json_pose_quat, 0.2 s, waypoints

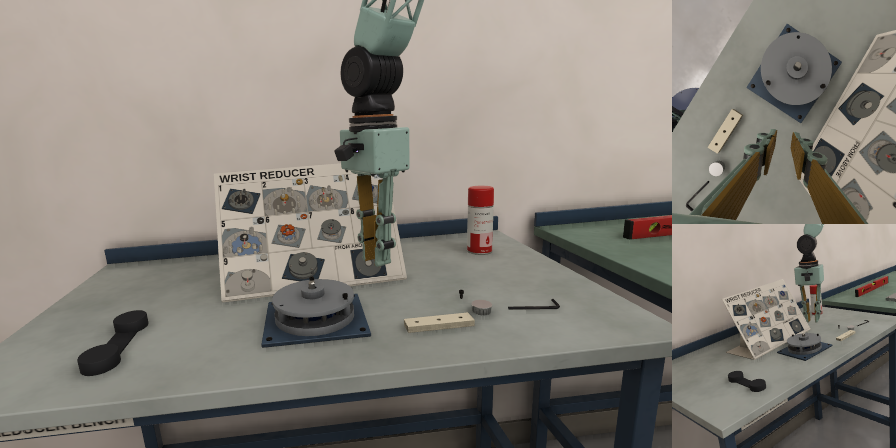R 413 -546 110, 1 -1 -100, 43 -90 1, 29. Base. Camera 548 222 367, -7 -97 -25, -99 9 -6
{"arm": {"position": [0.413, -0.546, 0.110], "rotation": [0.005, 0.976, 0.219, 0.006], "gripper": 0.029}, "base": [0.000, 0.000, 0.000]}

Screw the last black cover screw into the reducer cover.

{"arm": {"position": [0.375, -0.543, 0.104], "rotation": [0.002, 0.944, 0.331, 0.000]}}
